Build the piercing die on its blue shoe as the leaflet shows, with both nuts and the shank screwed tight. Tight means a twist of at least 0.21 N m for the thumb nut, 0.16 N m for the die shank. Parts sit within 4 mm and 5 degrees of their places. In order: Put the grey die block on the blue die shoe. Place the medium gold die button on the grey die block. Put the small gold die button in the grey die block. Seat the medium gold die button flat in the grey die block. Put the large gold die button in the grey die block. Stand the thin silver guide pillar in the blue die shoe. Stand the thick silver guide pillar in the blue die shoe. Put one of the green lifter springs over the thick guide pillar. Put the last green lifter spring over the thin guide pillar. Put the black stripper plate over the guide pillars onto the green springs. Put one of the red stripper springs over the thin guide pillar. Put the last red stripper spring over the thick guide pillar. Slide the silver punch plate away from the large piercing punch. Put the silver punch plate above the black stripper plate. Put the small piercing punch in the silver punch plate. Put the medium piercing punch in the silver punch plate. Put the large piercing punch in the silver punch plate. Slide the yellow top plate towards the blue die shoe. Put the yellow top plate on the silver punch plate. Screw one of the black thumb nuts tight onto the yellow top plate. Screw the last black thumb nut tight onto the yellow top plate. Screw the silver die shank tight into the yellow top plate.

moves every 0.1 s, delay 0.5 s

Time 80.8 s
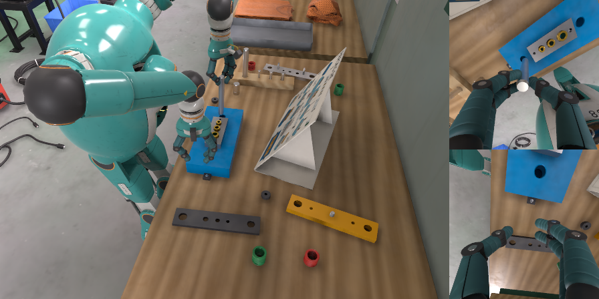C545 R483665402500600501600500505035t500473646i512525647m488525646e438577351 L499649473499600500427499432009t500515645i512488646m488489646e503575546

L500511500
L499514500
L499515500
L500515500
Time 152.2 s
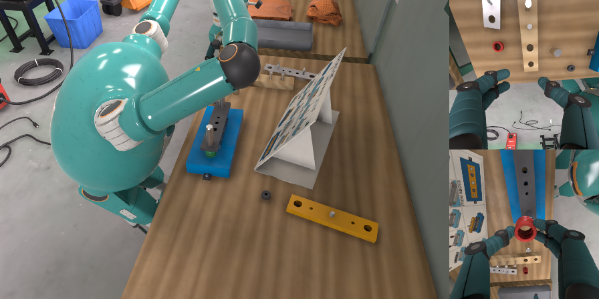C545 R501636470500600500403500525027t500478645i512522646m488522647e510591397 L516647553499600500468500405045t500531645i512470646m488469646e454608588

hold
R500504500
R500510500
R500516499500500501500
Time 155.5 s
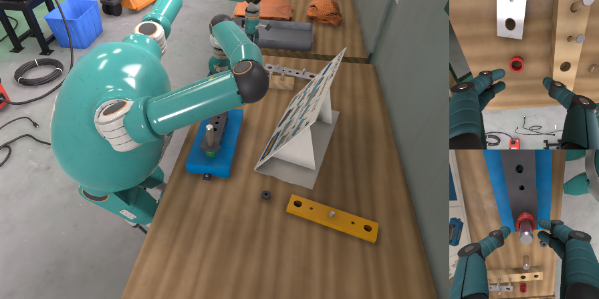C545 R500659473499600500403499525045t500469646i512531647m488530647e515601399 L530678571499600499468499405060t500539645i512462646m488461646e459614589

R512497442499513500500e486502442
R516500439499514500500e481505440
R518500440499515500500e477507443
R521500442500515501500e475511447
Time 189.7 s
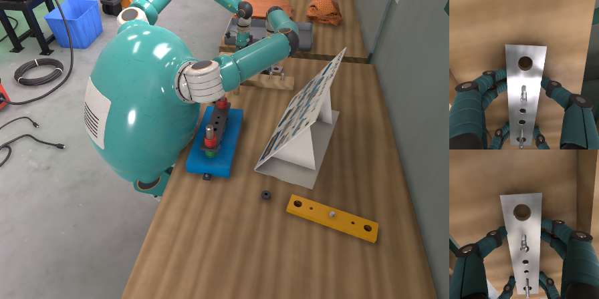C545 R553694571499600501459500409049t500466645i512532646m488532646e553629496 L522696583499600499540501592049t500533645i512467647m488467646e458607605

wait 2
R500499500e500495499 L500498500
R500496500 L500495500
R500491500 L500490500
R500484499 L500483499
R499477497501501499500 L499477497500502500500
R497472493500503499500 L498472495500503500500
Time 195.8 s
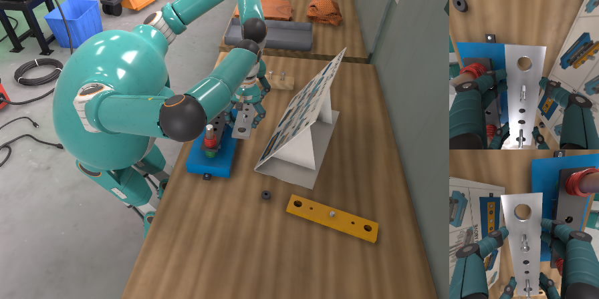C545 R517662437500600501402500521048t500467645i512532647m488532646e482605370 L523663469499600501598501479047t500532645i512467646m488467646e511591541

R474474497e486485493 L474475497
R471479496500499500500e484486491 L470479496500499500500
R470484496e485489491 L469484496
R472490497e487493491 L471489496
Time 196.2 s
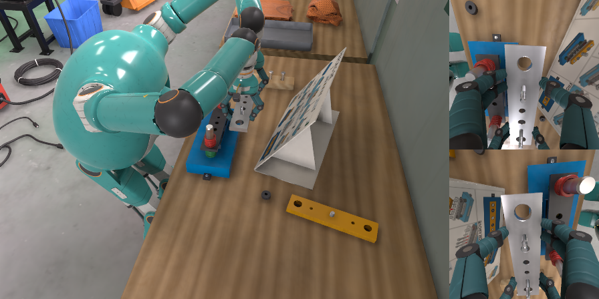C545 R513653436500600501402500521048t500468645i512532647m488532646e479601369 L519654469499600501598501480047t500532645i512467646m488467646e509587542

R477495497t500534487i500472490e490496493 L476496497
R482501498e493499494 L481502498
R488506499e496500496 L488506499
R492509499e498502497 L492508499500500501500
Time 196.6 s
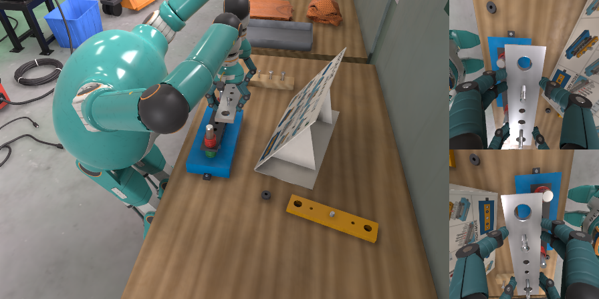C545 R501645435500600501402500520048t500468645i512532647m488532646e473596366 L507646467499600501598501480047t500532645i512467646m488467646e505581541

R496507500e500503498 L496507500
R499504500e501502499 L499504500
L500500500
hold
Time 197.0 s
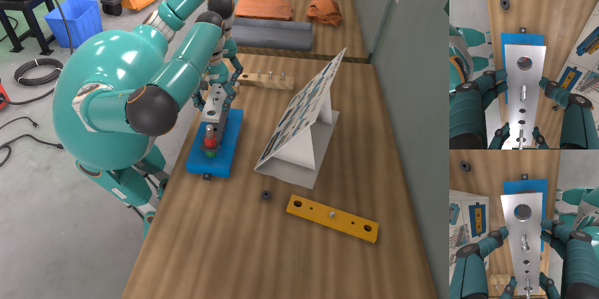C545 R493645434500600501402500520048t500467645i512532646m488532646e470595363 L500646467499600501598501481047t500532645i512467646m488468646e503579540

hold
hold
R500501500 L499501500
R499504501 L500504500
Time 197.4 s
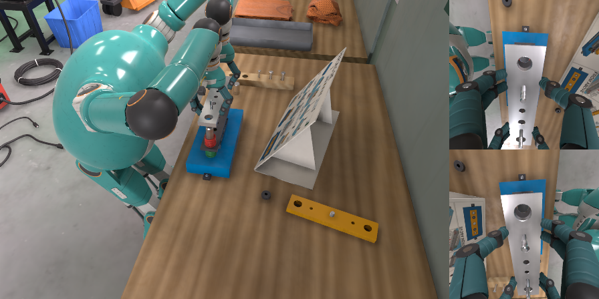C545 R492649433500600501402500520048t500467645i512532646m488532646e470596362 L498649466499600501598501481047t500532645i512467646m488467646e504579539

R499507501499500501500 L500508501
R499508501 L500509501499500501500
R500508501 L500509500
R500507500 L500507500
R499506500 L499506500
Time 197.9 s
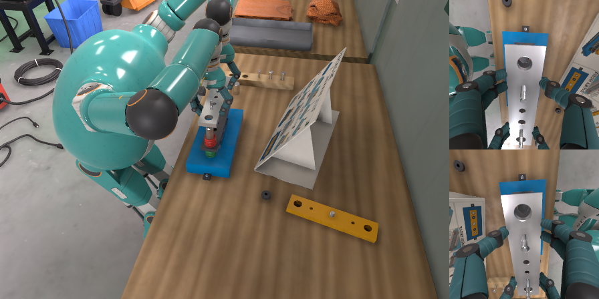C545 R492649433500600501402500520048t500467645i512532646m488532646e470596362 L498650466499600501598502481047t500532645i512467646m488468646e504580539

R499505500 L499504500
Lt500467488i500528491m500528491
L500499500
hold
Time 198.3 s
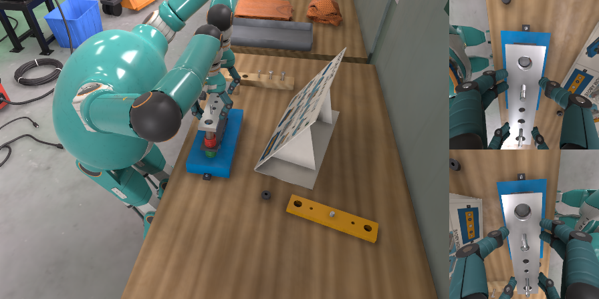C545 R492654434499600500402499520048t500467645i512532646m488532646e472598362 L498655467498600501598503481047t500532645i512467646m488467646e506582539

hold
R500502500500500501500 L500501500
R500506500 L500505500
R500510500e501503499 L500510500501501501500e502502497
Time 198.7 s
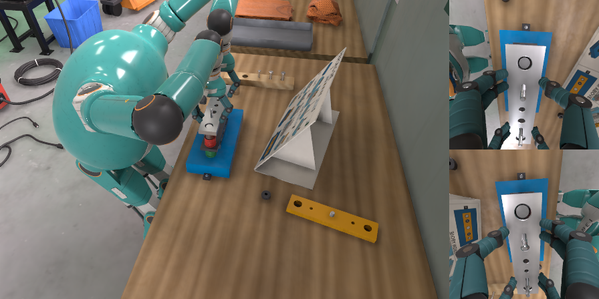C545 R492656434499600500402499520048t500467645i512532646m488532646e472599362 L498657467498600501598502481047t500532645i512467646m488467646e506583539

R500512500e501503499 L500513500e502503496
R500511500e501504499 L500511500500500500500e502503497
R499508500e501503499 L500507501
Re500501498 L499503501
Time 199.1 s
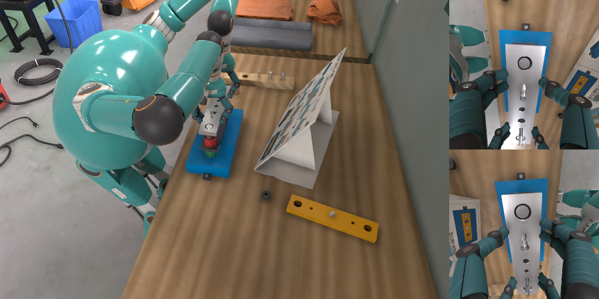C545 R492658434498600500402498520048t500467645i512532646m488532646e473600362 L498659466498600501598503481047t500532645i512467646m488467646e507583538

hold
R500499500
hold
R500500500t500526492i500478494m500478494 L500500500t500474492i500522494m500521494
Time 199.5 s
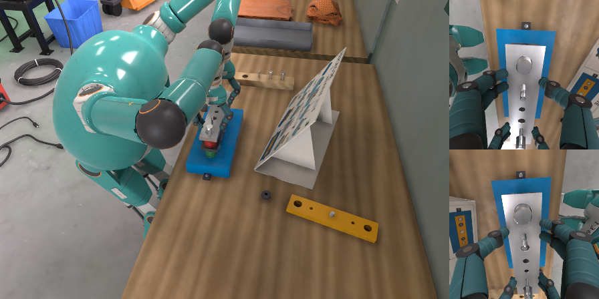C545 R492663433498600500402498520048t500467645i512532646m488532646e473602362 L498664466497600501598503481047t500532645i512467646m488467646e508585537

Rt500509499i500492499m500492499 Lt500491499i500508499m500507499
Rt500499500i500501500m500501500 Lt500501500i500499500m500499500
Rt500498500i500502500m500502500 Lt500502500i500498500m500498500
Rt500497500i500503500m500503500 Lt500503500i500497500m500497500
Rt500497500i500504500m500504500 Lt500503500i500496500m500496500
Rt500488500i500512500m500512500 Lt500513500i500488500m500488500
Rt500484500i500516500m500516500 Lt500516500i500485500m500485500
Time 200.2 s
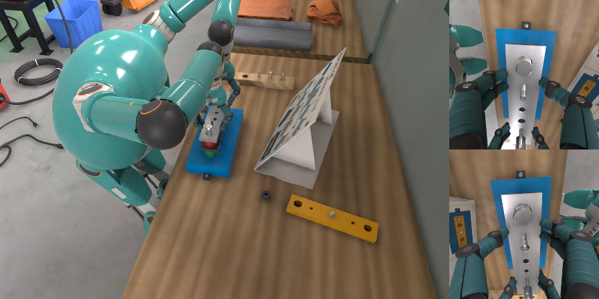C545 R492663434498600500402498520050t500466645i512533647m488533647e474602362 L498664467497600501598503481050t500533645i512467647m488467647e508584537

Lt500514500
hold
hold
hold
hold
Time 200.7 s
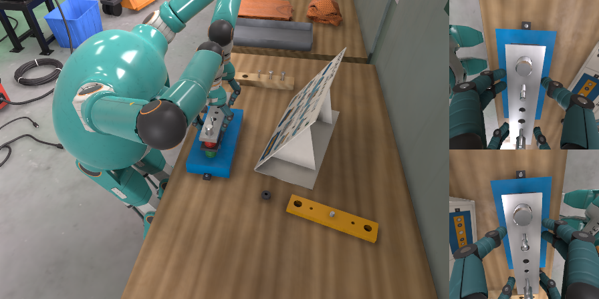C545 R492664434498600500402498520065t500458645i512540647m488541647e474602362 L498664467497600501598503480065t500541645i512459647m488459647e508584537

hold
hold
R500499500 L500499500
hold
R500498500 L500498500
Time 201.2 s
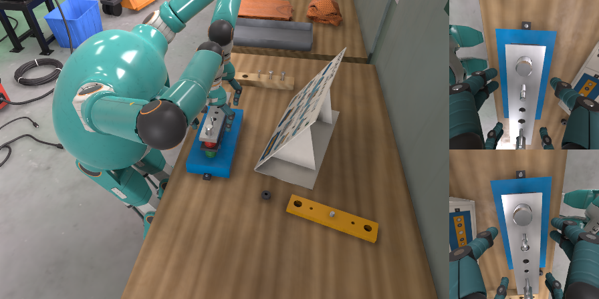C545 R492664434498600500402498520086t500448645i512551647m488551647e474602362 L498664467497600501598503480085t500552645i512449647m488450646e508584537

R500497500 L500497500
R500493500 L500493501
R500488499 L500488502
R499483495 L501483505
R498480491 L502480509
R497480486e484492490 L503480514
R497482482e481493487 L503481518
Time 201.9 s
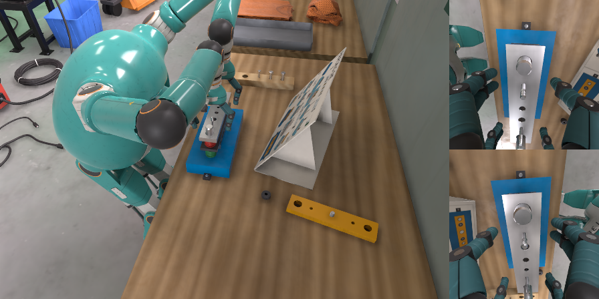C545 R492662434498600500402498520086t500448645i512551647m488551647e473602362 L498663467497600501598503480085t500552645i512449647m488450646e507584537

R496486481 L503486519
R497489484 L503490516
R498494489 L502494511
R499497494 L502496506
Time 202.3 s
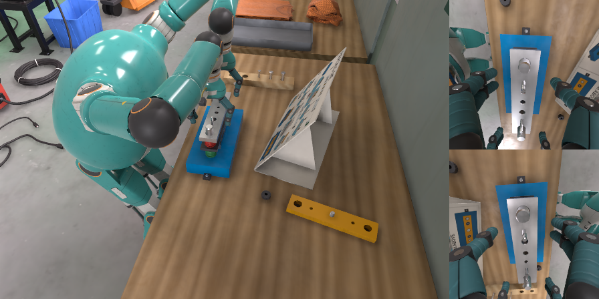C545 R491655431498600500402498520086t500448645i512551647m488551647e471600360 L499656469497600501598503480085t500552645i512449647m488450646e506582541

R500499497
hold
R500500500 L500500500
hold
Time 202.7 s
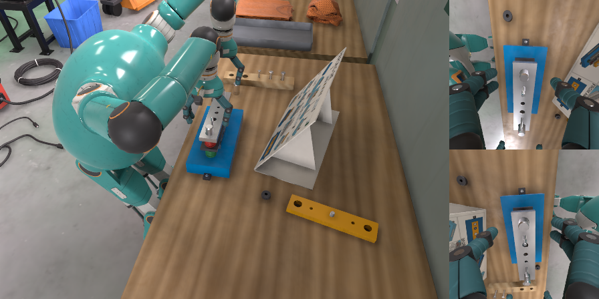C545 R490649423498600500402498520086t500448645i512551647m488551647e463598355 L500650477497600501598503480085t500552645i512449647m488450646e503582550

R500499500500501500500 L500500501t500494500i500504500m500504500
R500496496500503500500 L502500505500499500500t500486500i500512500m500512500
R500492490500506500500 L506500510500498500500i500512500m500512500
R500492482500512500500 L512500520499495500500t500492500i500512500m500512500
R500494473500519499500 L517500530499493500500t500497500i500512500m500512500
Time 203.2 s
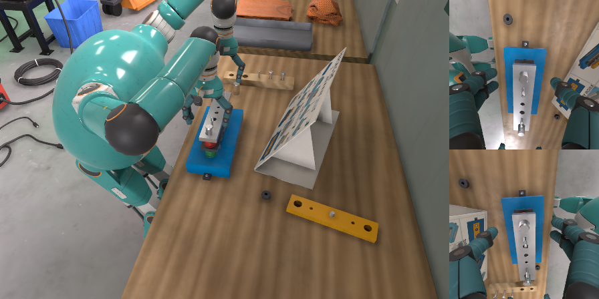C545 R490649422498600500402498520086t500448645i512551647m488551647e462598354 L501649478497600501598503480085t500552645i512449647m488450646e502582551

R500497462500526499500 L523500541498491501500t500493500i500512500m500512500
R500499454500531499500 L528500549498489501500t500489500i500506500m500506500e482517546
R500500450500533499500 L531500554498488501500i500505500m500505500e478518544
R500500451499533500500 L532501556499487500500t500495500i500503500m500503500
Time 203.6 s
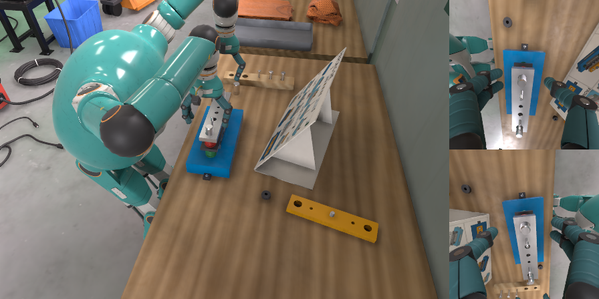C545 R490646419498600500404498526086t500448645i512551647m488551647e460598353 L502649481497600501598503482064t500540645i512459647m488459647e502583553

R500501459499528500500 L532507557498487500500t500497499i500504499
R500500468499522499500 L532515557498487500500t500490497i500509498m500509498
R500500478499515500500 L532527555499488500500t500496499i500503499m500503499
R500500487499509500500 L530535552499488500500t500491498i500506499m500507498
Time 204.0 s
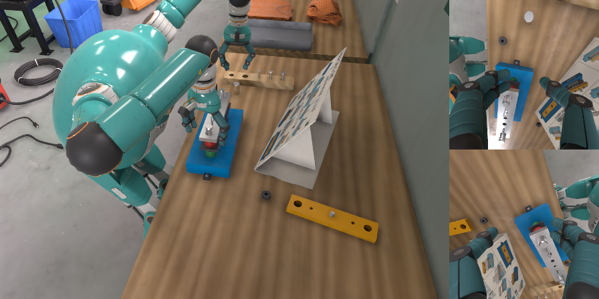C545 R490645399500600502426499567086t500448645i512551647m488551647e443602343 L515649503496600496600504499043t500531646i512470647m488470647e494591576

R500500494 L525539544499490500500t500505502i500496501m500497501
L520536535499492499500
R500500500500500500500 L514526523499495499500
L508516513500497499500
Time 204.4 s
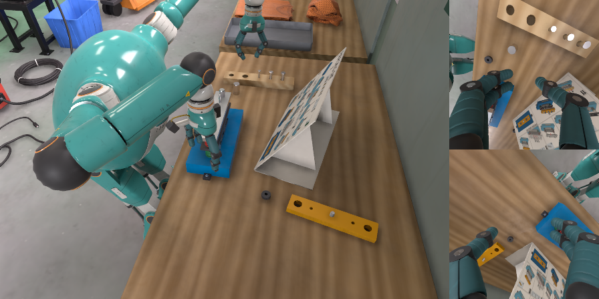C545 R490645386501600501452500588086t500448645i512551647m488551647e434604340 L527654524496600492599505516032t500524644i512476646m488476646e487600588

L504508506
Lm500499500
hold
hold
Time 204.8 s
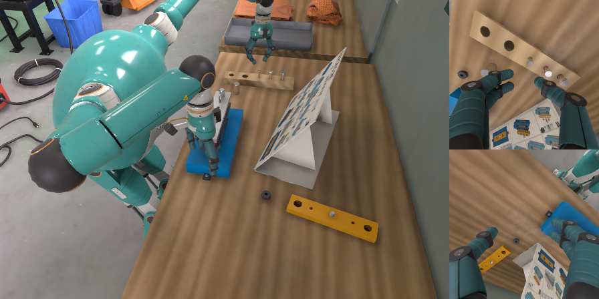C545 R490645383501600500456500590086t500448645i512551647m488551647e432605339 L537670542497599490595506530035t500526645i512475646m488475646e482607595

L499505500t500494500i500504500m500505500
L499511499m500505500
L500517499500500501500i500504500
L500521499t500494500i500504500m500505500e504499497
Re499497501 L500519500t500495500i500504500m500505500
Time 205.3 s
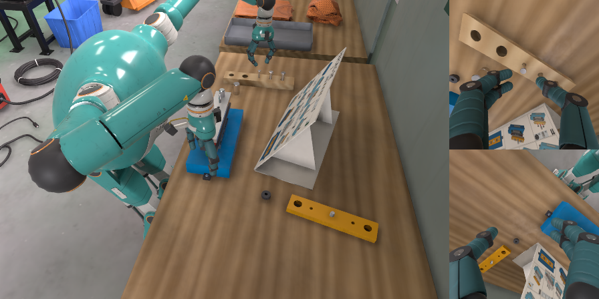C545 R490645383501600501457500590086t500448645i512551647m488551647e432605339 L539673544498599490595505531037t500528646i512473646m488474646e481609595

L500512499t500494500i500504500
L500507500t500494500i500504500m500505500
Lt500495500i500504500m500505500
Lt500495500i500504500m500505500
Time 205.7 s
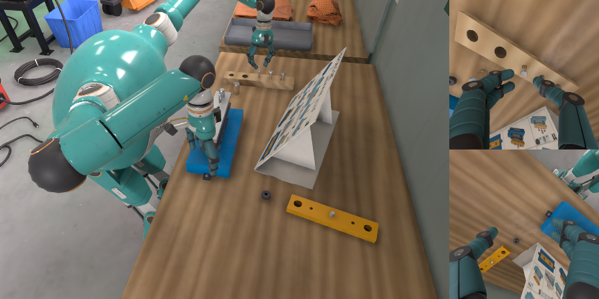C545 R490646384501600501457500590086t500448645i512551647m488551647e432605339 L538678544497599490595506531028t500522646i512477646m488478646e482609595

Lt500495500i500504500m500505500
Lt500495500i500504500m500505500
Lt500494500i500504500m500505500
Lt500500499i500504501m500500499
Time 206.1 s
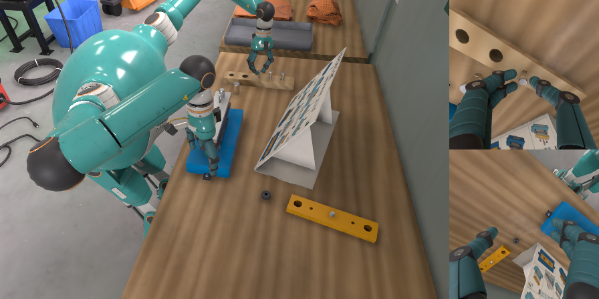C545 R490646384501600501457500590086t500448645i512551647m488551647e432604339 L538683544497599490595506531017t500516646i512481646m488483646e483609594

Li500504500m500500499
Lt500496498i500501499m500504498
Lt500491497i500502498m500506498
Lt500490497
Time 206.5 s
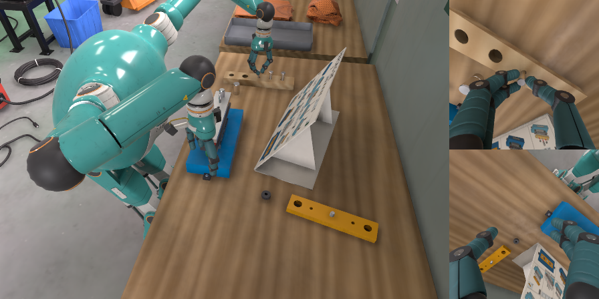C545 R490646384501600501457500590086t500448645i512551647m488551647e432604339 L538683544497599490595506531007t500510646i512486646m488488647e483609594

Li500503499
Lt500494498i500505499m500506499
Li500505498
L499499500
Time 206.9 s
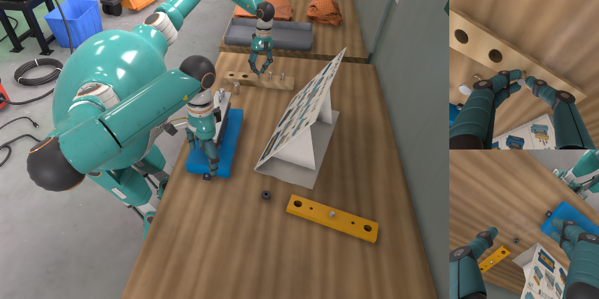C545 R490646384501600501457500590086t500448645i512551647m488551647e432604339 L538683544497599490595506531006t500511645i512488647m488488646e483609594

L499496500
L500490500
L500480500
L500472499
L498464495500501500500
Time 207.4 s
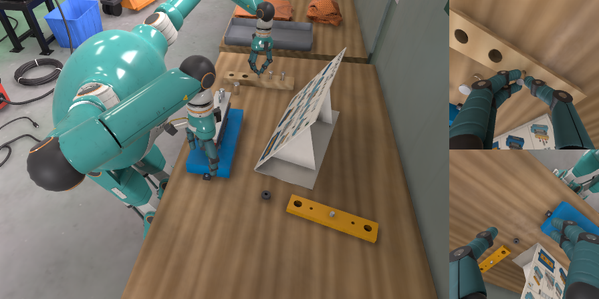C545 R490645383501600501457500590086t500448645i512551647m488551647e432604339 L538683544497599490595506531003t500508646i512487646m488490647e483609594

L495457489500502500500
L491454481500503501500
L488455472500505501500
L484455462500507500500t500492497m500506498
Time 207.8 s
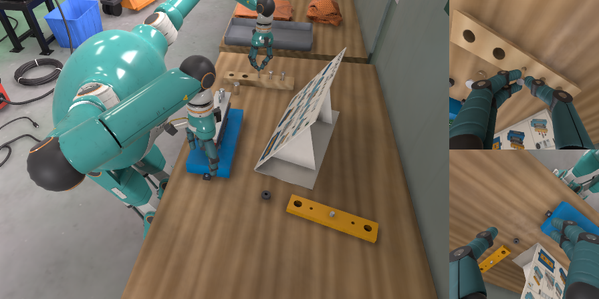C545 R490645384501600501457500590086t500448645i512551647m488551647e432604339 L538675543497599490595506531003t500508646i512488646m488490647e482608595

L480455453500508500500t500493497i500503499m500505498
L477458447500509500500e516473473
L475462444500509501500t500493497i500504499e516470468
L474471443500510501500t500492496m500506497e517473465
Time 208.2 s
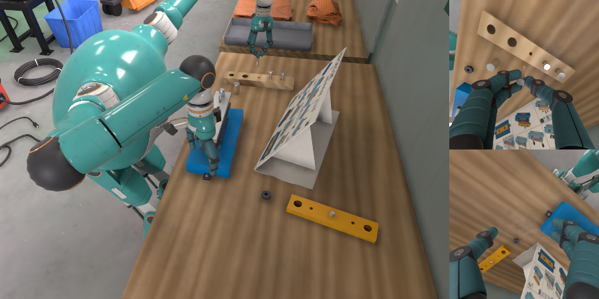C545 R490645384501600501457500590086t500448645i512551647m488551647e432604339 L535656536496599490596506527003t500508646i512488646m488490647e483604593

L475480442500510500500i500505498m500507497e517476463
L475490442500510500500t500491496i500506498e517479461
L475496442499510501500e520487459
L475500443499510501500e520491456
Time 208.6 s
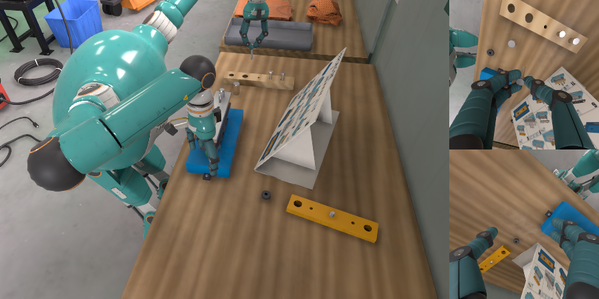C545 R490646384501600501457500590086t500448645i512551647m488551647e432605339 L525638514495599491599506514002t500508646i512487646m488490647e490593582

L475501444499510500500
L477501448499509500500
L480503454500508500500
L484510464500506500500
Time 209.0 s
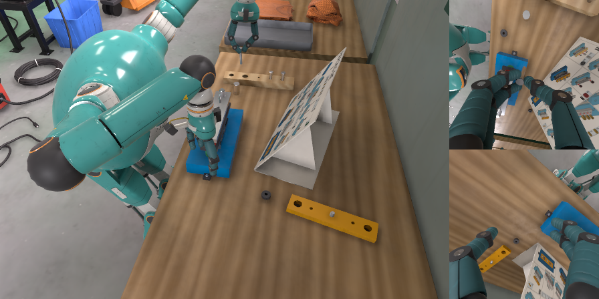C545 R490645384501600501457500590086t500448645i512551647m488551647e432604339 L514632488494600492600506499002t500507645i512487646m488490647e498584564

L488518473499505500500
L493524483
L496526491499502500500e505505491
L498521496e504504496
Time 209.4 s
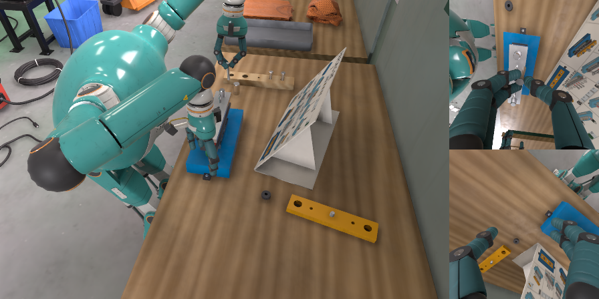C545 R490645383501600501457500590086t500448645i512551647m488551647e432605339 L504633466493600494599506485002t500507645i512487646m488490647e503580544

L499513499e503503499
L500506500e501501500
hold
hold
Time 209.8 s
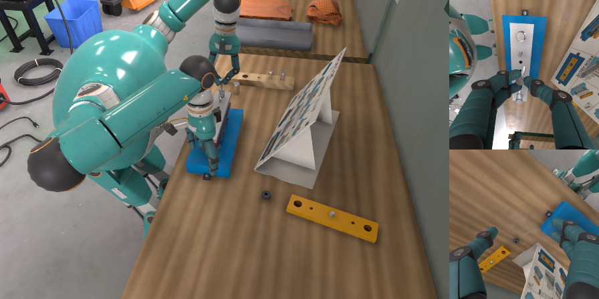C545 R490646383501600501457500590086t500448645i512551647m488551647e432605339 L500641458492600493598506480002t500507645i512487646m488490647e505581537

hold
L499503501501500502500
L497507501503500504500
L497510501503500504500
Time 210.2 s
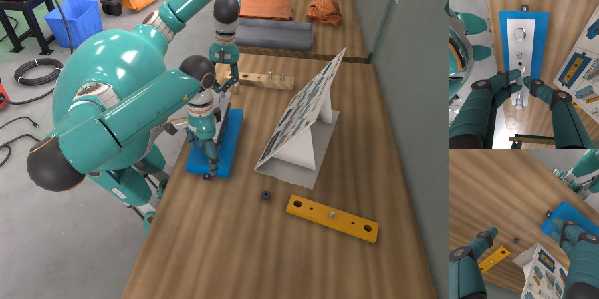C545 R490646383501600501457500590086t500448645i512551647m488551647e432604339 L500646457492599493598506480002t500507645i512487646m488490647e507582536

L497511500503500503500
L498510500
L499507500
L500504500
hold
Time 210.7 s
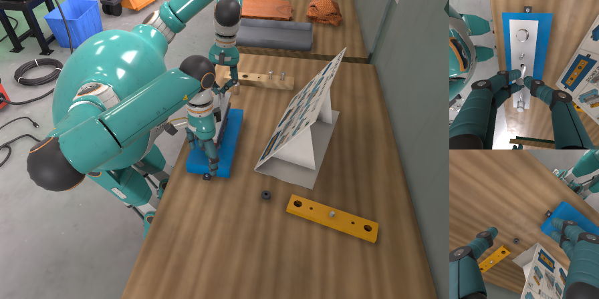C545 R490646383501600501457500590086t500448645i512551647m488551647e432604339 L499648458488599496597511480002t500507645i512487646m488490647e508584534

hold
hold
L500503501
L500507501
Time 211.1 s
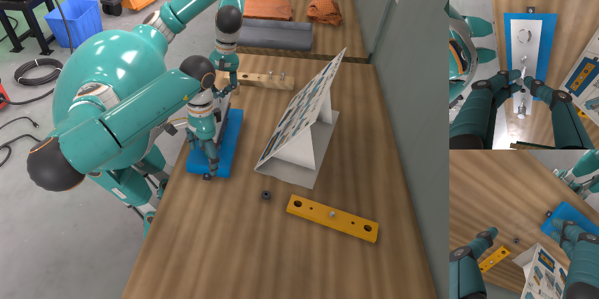C545 R490645383501600501457500590086t500448645i512551647m488551647e432604339 L498651458487599498597512480002t500507645i512487646m488490647e509585533

L500512500
L500515500
L500516500
L500515500
L500512500
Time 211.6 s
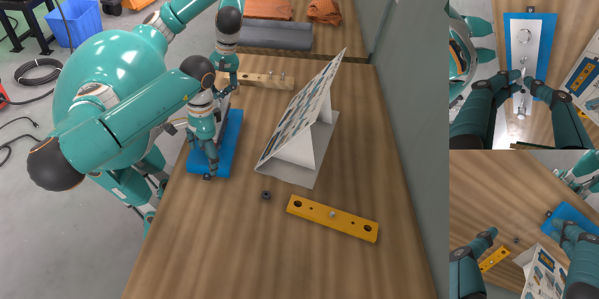C545 R490645383501600501457500590086t500448645i512551647m488551647e432604339 L498652458487599498597512480002t500507645i512487646m488490647e509585533

L500508500
hold
hold
Lt500494497i500505498m500506497
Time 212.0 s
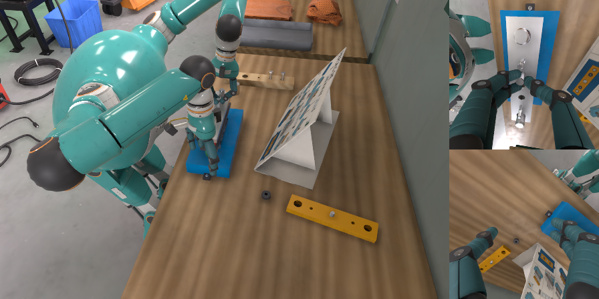C545 R490646383501600501457500590086t500448645i512551647m488551647e432604339 L498659458487599498597512480002t500507645i512487646m488490647e511588532

L500500501t500502499i500500499m500500499
Lt500511500i500495500m500493500
Lt500514500i500493500m500491500
L500500500t500514501i500493501m500490501
